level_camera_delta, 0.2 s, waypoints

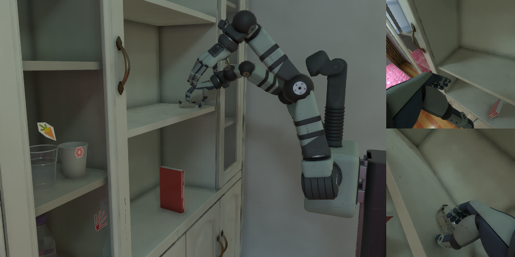R 5 157 1513, -37 93 2, -93 -37 4, 41, tips 12 12 104, 18 65 105, 3 66 106, -10 70 102. L 33 31 1102, -17 79 59, 80 -23 55, 81, tips 13 10 103, 18 -89 104, 3 -89 105, -11 -90 102. Camera 587, 0 18 98, 100 0 0

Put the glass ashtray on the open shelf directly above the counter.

R500499500500500500501t500499500i500500500m500500500r500498500 L500500500500500500500
